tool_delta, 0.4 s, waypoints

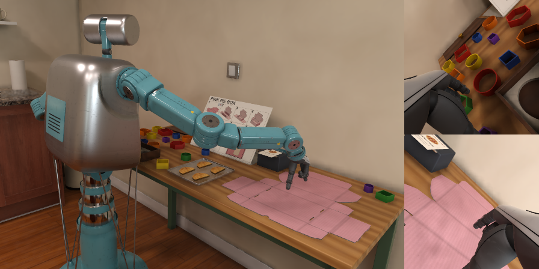R 378 493 1117, 1 100 0, 75 -1 66, 72, tips 15 -12 123, 15 106 124, 6 44 75. L -460 479 1746, -6 100 -5, -73 -8 -68, 72, tips 15 12 123, 15 -106 124, 6 -44 75. Base. Camera 562, 1 28 96, 100 -4 0

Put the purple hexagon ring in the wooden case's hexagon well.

R510510502501500497499t500500500i500500500m500500500 L500500500500500500499t500500500i500500500m500500500
